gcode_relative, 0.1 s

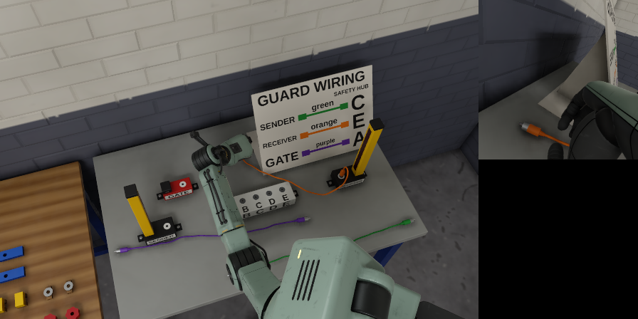R 512 -572 37, 22 -25 -94, -55 -83 9, 12, tips 23 34 129, 23 78 131, 8 53 89, -13 48 80. Base. Camera 98 188 1376, 24 -47 -85, -89 -45 -1

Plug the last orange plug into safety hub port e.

G91 G1 X0.2 Y-0.4 Z-0.4 A0.1 B0.1 C0.0 S12.6
